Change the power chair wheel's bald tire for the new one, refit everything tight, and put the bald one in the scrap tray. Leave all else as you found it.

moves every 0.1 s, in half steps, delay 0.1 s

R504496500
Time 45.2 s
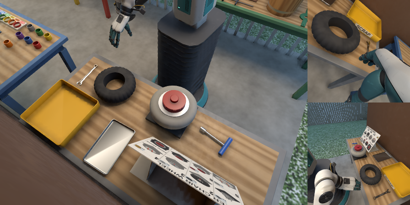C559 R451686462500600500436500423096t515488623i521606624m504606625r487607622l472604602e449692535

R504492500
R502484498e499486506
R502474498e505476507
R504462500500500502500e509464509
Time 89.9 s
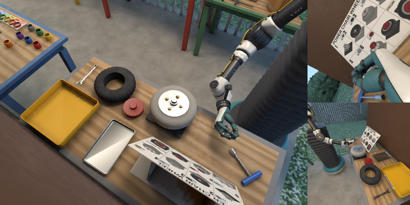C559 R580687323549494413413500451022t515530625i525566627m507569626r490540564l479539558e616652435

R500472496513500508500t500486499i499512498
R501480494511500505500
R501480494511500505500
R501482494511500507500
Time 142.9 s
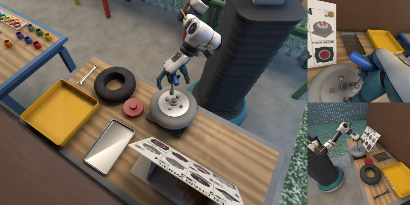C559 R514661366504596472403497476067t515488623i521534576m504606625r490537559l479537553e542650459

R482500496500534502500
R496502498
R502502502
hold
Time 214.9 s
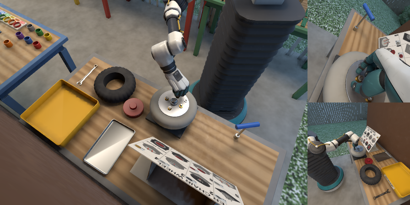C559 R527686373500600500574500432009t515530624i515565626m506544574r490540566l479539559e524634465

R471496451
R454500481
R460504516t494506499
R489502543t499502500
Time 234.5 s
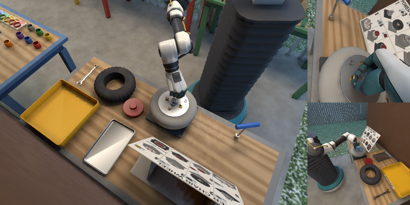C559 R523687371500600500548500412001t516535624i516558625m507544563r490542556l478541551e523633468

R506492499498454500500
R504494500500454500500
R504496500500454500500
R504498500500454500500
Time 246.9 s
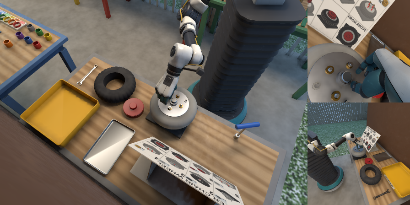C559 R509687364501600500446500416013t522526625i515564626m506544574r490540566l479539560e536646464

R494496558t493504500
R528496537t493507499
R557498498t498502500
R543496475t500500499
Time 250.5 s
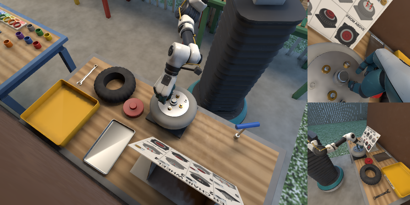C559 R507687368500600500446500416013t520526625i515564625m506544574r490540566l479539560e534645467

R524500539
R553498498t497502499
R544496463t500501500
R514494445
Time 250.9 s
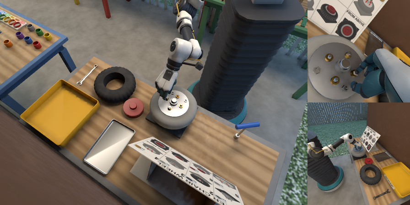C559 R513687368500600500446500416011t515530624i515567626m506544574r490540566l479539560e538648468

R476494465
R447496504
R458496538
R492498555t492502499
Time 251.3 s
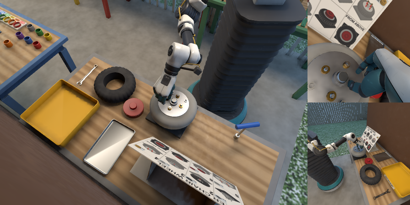C559 R507686368500600500446500416013t522526625i515564625m506544574r490540566l479539560e534644467

R526498541t489504499
R554498502t496502499
R546498467t499500500
R514498443
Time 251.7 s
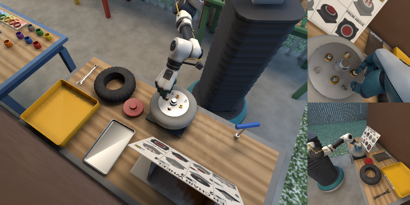C559 R513687367500600500446500416010t515529624i515566626m506544574r490540566l479539560e537648469

R476498461i501494499
R454498501i500499500
R462500536t501501500
R490498555
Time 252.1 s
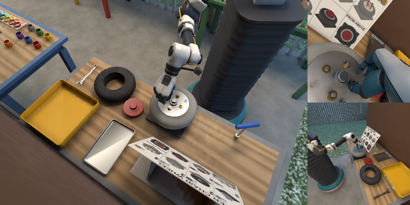C559 R507687366500600500446500416015t520524625i515564625m506544574r490540566l479539560e534645467

R524496537t494507499
R555496498t499502500
R544496465
R510496449t500499500
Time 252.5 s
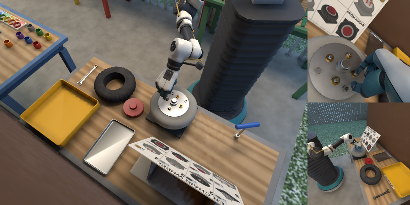C559 R513687368500600500446500416010t515530625i515567626m506544574r490540566l479539560e538648468

R471496467i500497499
R449498504
R462498538
R496496556t494504499
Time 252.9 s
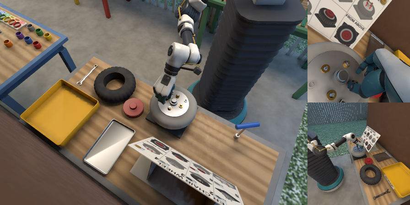C559 R506687367500600500446500416014t518524625i515564625m506544574r490540566l479539560e533644468

R532494534t496506499
R555494494t500502500
R545496461
R512500445
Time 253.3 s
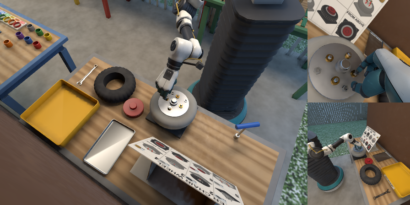C559 R513686368500600500446500416010t515530624i515567625m506544574r490540566l479539560e538648468

R474500463
R449498502
R463498526
R501496528
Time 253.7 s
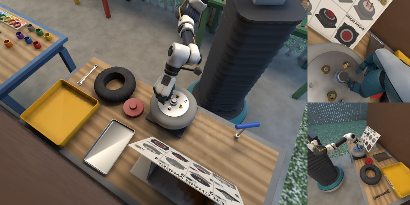C559 R507687366500600500446500416015t520524626i515564625m506544574r490540566l479539560e535645466

R520496518t491507498
R519496506t496504498
Rt499501499
Rt500499500
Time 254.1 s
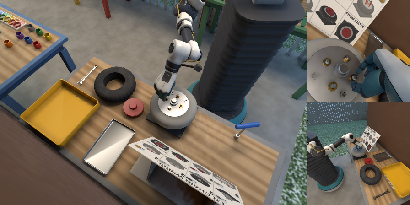C559 R510686368500600500446500416009t514530624i515564625m506544574r490540566l479539560e535646468

Rt501499501
hold
R502498500500506500500
R500498500500540500500
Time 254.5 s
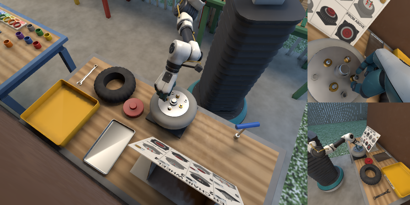C559 R510687368500600500445500416010t515529625i515564625m506544574r490540566l479539560e536646468

R500498500500576500500
R502498500500594500500
R504498500502590502500
R504498500502556502500
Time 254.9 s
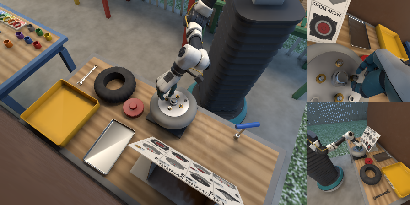C559 R510687368500600500405500468009t515529625i515564625m506544574r490540566l479539560e550654455

hold
R500496504500504500500
R502496504500502500500
hold
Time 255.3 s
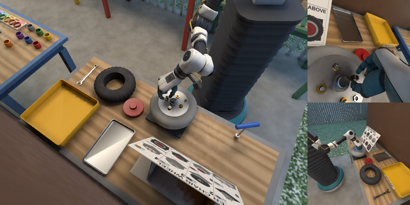C559 R509687368500600500404500472009t515529625i515564625m506544574r490540566l479539560e552654452

Rt500506500i500496501
R502498498
Ri501495500
Rt500503500i501493500
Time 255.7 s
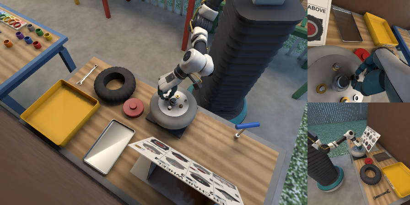C559 R510687368500600500404500472003t515533625i516560626m506544574r490540566l479539560e553654452

Rt500500499i501493500
Rt500503499i500498499
Rt501508498i501494497m500500499r500500499l500500499
Rt502514496i502491495m500500497r500500497l501500497
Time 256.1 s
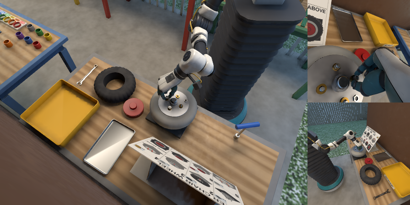C559 R509687368500600500404500472002t515534625i516558626m506544574r490540566l478539559e553654452

Rt502516495i502488495
Rm500500497r500500497
Rm500500497r500500497l501501497
Rt502513496m500500497
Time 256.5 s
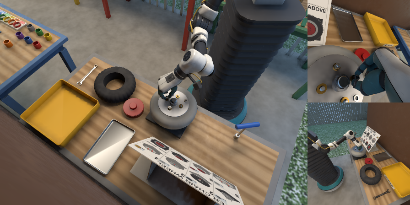C559 R510687368500600500404500472001t515535624i516557625m506544570r490540562l479539556e553654452

Rm500500497r500500497
Rm500500497r500500497l500500498
hold
R502496500500496500500m500500497r500501497l500500498
R502496500500482500500
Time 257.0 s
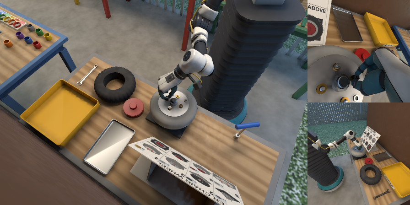C559 R510687368500600500404500472001t515535624i516557625m506544567r490540559l479540553e552654452

R500494500500468500500
R500494500500460500500m500501498r500501499l500501499
R500494500500458500500
R500494500500458500500
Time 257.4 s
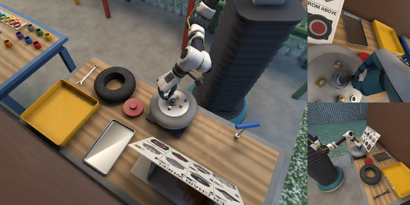C559 R509687368500600500413500450001t515534624i516557625m506545564r490541557l479540552e546652459

R502496500498458500500m500500499r499501499l500501499
R502496500498458500500
R502496500500458500500t501515495r499501499
R502496500500458500500
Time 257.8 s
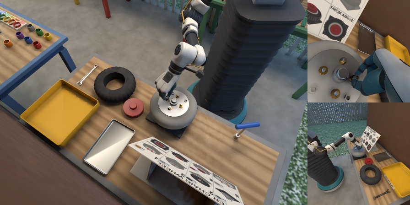C559 R509686368500600500433500426002t515534624i516557625m506545563r490542556l478542551e538648466

R502496500500460500500
R502494500500460500500
R502494498498458500500
R502496498498458500500
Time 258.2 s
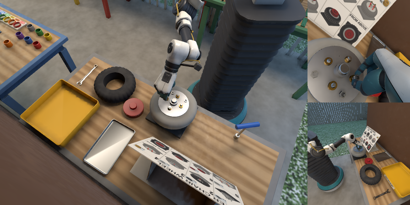C559 R509686368500600500459500409001t515535624i516558625m507545563r489543556l478542551e531642470

R504498500500458500500
R504496498500458500500
R504496498500460498500
R502494500500472498500
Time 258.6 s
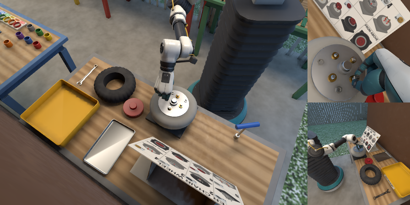C559 R510686367500600500493500400001t514535624i516558625m507545563r489543556l478542551e525636471

R502492500500482500500
R502492500500488500500
R502490500500490500500
R502486500500492500500
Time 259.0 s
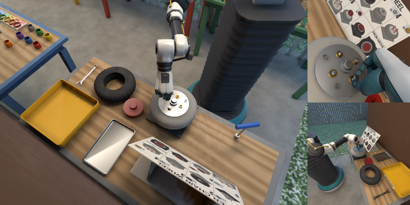C559 R510685367500600500503500400001t514535624i516558625m507545563r489543556l478542551e523633470

R504484500
R502486500500498500500
R502492500
hold
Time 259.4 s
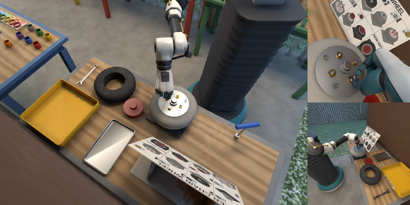C559 R510683367500600500506500400001t514535624i516558625m507545563r489543556l478542551e521631470

hold
R488500479500488500500
R474506459500478500500
R477516457500478500500
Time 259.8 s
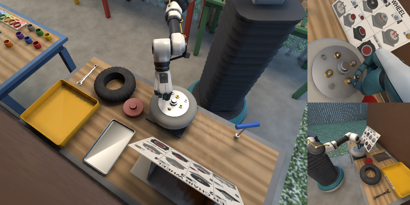C559 R507684363500600500514500401001t514535624i516558625m507545563r489543556l478542551e524634463

R485526470500484500500
R495520487
R500510498
hold
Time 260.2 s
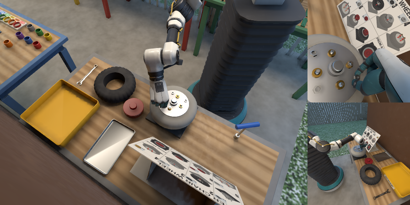C559 R505688359500600500522500402001t514535624i516558625m507545563r489543556l478542551e528637456

Rt503514496
hold
hold
R502500502t501507498i501494498
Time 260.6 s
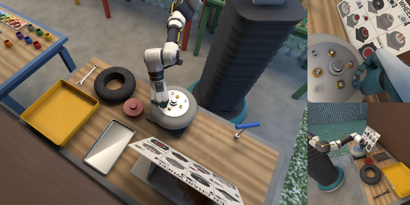C559 R504688359500600500521500402001t515535624i516558625m507545563r489543556l478542551e528637456

Rt499500500i500499500
Rt500498500i500502500
R502500502500498500500t500496500i500504500
R502498502t500496500i500504500
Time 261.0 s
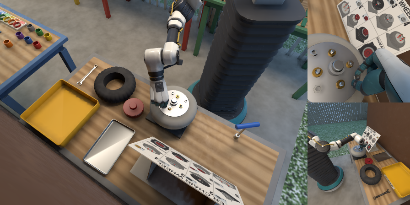C559 R504688359500600500522500402003t515534624i516560625m507545563r489543556l478542551e528637456

R502496502t500496500
Rt500496500i499503500
hold
Rt500499500
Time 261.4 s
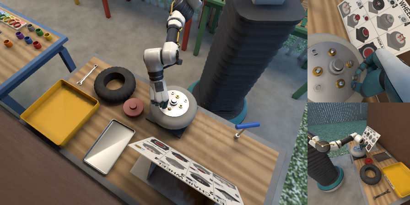C559 R504688359500600500522500403010t515529624i515564625m507545563r489543556l478542551e528636456

hold
R502492500t500501500
R502476500i500499500
R502458500500498500500m500500502r500498503l500499501
R510460497500480500500i500500501m500499507r500498506l501498505
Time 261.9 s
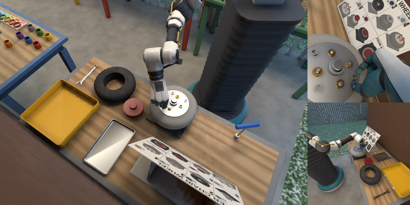C559 R504686359500600500522500403009t515530624i515564625m507545563r489543556l478542551e526635457

R521470492500458500500i500501500m500499505r500499505l500499504
R528486487500448500500m500499507r500500503l501499506
R530496483500446500500t500499500m500500505r500500502
R530500483500444500500m500500505r500500502l501499504
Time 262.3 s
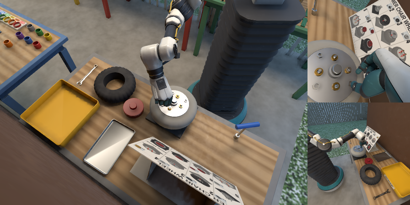C559 R508681357500600500550500414009t515530624i515564625m507544570r490541561l478540556e528633447

R530500485500448500500r500500502l500500502
R519498492500468500500r500500502
Rm500500501r500500502l500500501
R502496504
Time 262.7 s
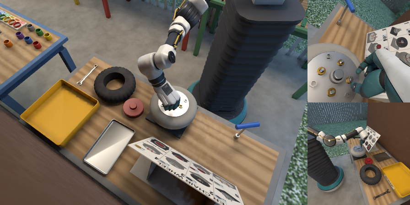C559 R513682354500600500574500433010t515529624i515565625m507544573r490541564l478539559e532632437

Rr500500502
hold
hold
R504506502
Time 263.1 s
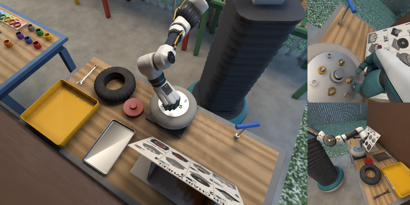C559 R513682354500600500574500432010t515529624i515565625m507544574r490541566l478539560e532632437

R504516502
R504520502
R500516502
R484508500
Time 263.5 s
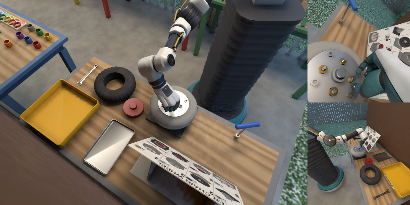C559 R513686354500600500574500432010t515529624i515565625m507544574r490541566l478539560e534633436

R473502503
R496498522
R530498538
R550496518
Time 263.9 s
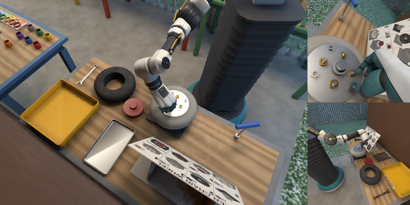C559 R512687357500600500574500432012t515529624i514569626m507544574r490541566l478539560e532633441

R548496485i501494499
R517494458i500498500
R481496450
R462496476t498504499
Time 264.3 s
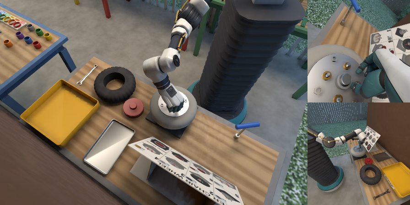C559 R516687353500600501573500432014t520524625i515564625m507544574r490541566l478539560e536632432

R460498512t494509499
R479500542
R514494554t500501500
R540492537
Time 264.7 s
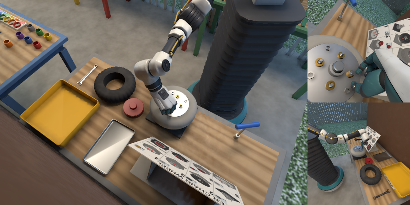C559 R510687355500600500574500432009t514530624i515566626m507544574r490541566l478539560e532633439

R548494499t501499500
R528496463t500499500
R493498451
R470500460
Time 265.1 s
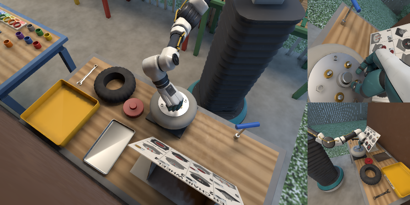C559 R516687354500600500574500432012t518527625i515564625m507544574r490541566l478539560e536633434

R459498491t493504499
R467500527t495507499
R493498549t499502500
R529494551
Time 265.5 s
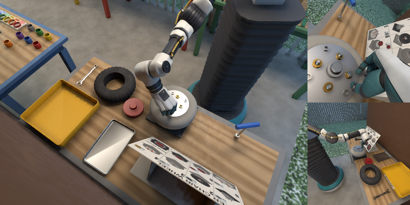C559 R509688354500600500574500432009t514530624i515564625m507544574r490541566l478539560e533631436

R548494521t501499500i500499500
R548496485
R517496458
R481502454
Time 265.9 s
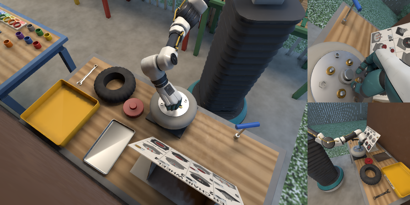C559 R517687355500600500574500432010t514528625i515564626m507544574r490541566l478539560e535635437

R460500479
R458498515t496507499
R477496546
R516490554t500501500
